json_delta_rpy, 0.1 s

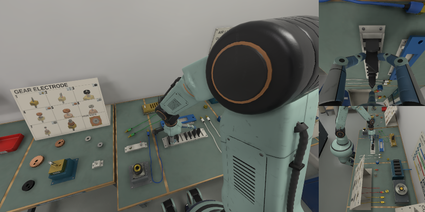R 347 -8 52, -1 -24 -97, 83 -54 13, 91, tips 0 -24 147, 19 12 147, -98 57 127. Base. Camera 51 185 650, 66 -22 -72, -32 -95 0

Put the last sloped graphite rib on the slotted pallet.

{"arm": {"position": {"x": -0.1, "y": 0.0, "z": 5.8}, "grip": 0.54}}
